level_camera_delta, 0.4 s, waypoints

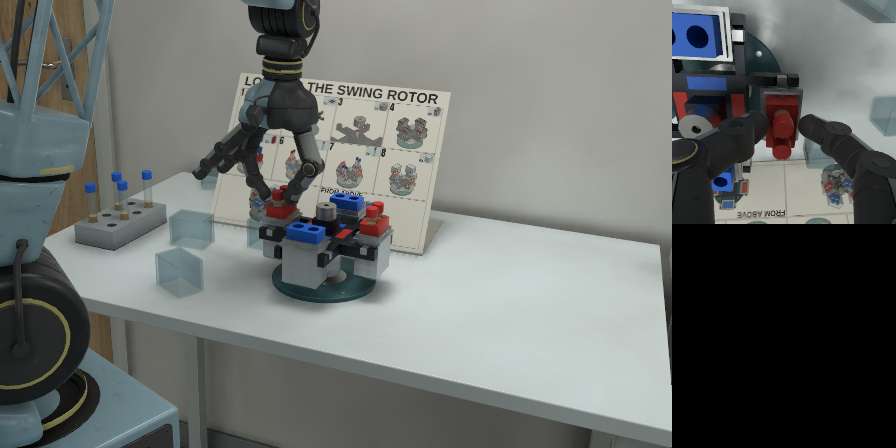R -80 368 1114, -3 100 2, -92 -4 40, 25, tips 0 -25 176, 30 124 157, 0 23 178, -30 119 162. Base. Camera 514, 1 36 93, 100 -3 0

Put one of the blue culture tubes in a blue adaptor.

R496466502500501500500t500500500i500500500m500500500r500502498
